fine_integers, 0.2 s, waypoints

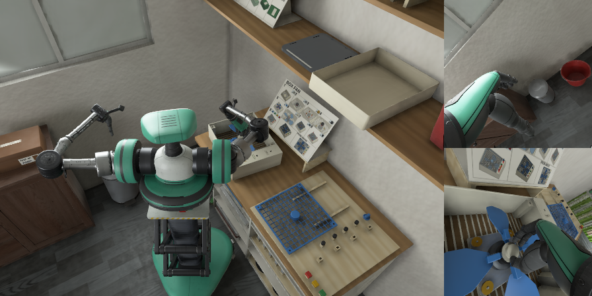R 514 -320 889, 0 2 -100, -41 -91 -1, 27, tips 13 25 124, 24 68 125, 6 68 125, -9 40 62, -21 39 56. L 365 405 1096, 0 0 -100, -91 -42 0, 96, tips 15 12 123, 21 -106 124, 4 -106 125, -13 -107 122, -28 -104 102. Base. Camera -842 -217 2271, 67 1 -74, 1 -100 -1
51410,-32032,88867,-30584,6503,77,2735,1265,2535,12417,2420,6751,12535,558,6790,12500,-928,3983,6171,-2091,3935,5610,36544,40474,109593,-26483,16833,-13,9600,1508,1199,12309,2108,-10567,12423,401,-10621,12530,-1252,-10689,12154,-2813,-10438,10221,0,0,0

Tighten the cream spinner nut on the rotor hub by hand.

51504,-31959,88903,-31226,1661,-37,3871,1368,1956,12413,2419,7357,12535,558,7400,12500,-928,3982,6368,-2091,3935,5759,36530,40482,109563,-26487,16835,-14,9600,1508,1199,12309,2108,-10567,12423,401,-10621,12530,-1252,-10689,12155,-2813,-10438,10221,-14,5,1
